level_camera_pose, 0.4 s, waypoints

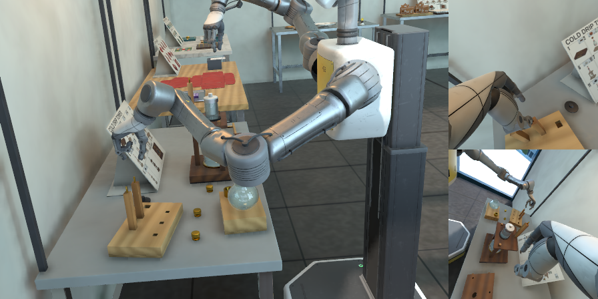R -49 262 1903, 0 100 0, -43 0 -90, 18, tips 15 27 134, 17 75 135, 7 47 80, -11 44 71. L -318 481 1282, -2 98 18, 99 4 -10, 21, tips 14 -24 134, 16 -77 135, 7 -47 79, -11 -44 71. Base. Camera 727, -3 35 94, 100 7 0
R488566726500600500457500410018t500500500i500500500m500500500r500500500 L420620571498598518599504490021t500500500i500500500m500500500r500500500 B500500500

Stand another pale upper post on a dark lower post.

Rt500500501r500499499 L420635569498599517600503492021t500499500i500501500
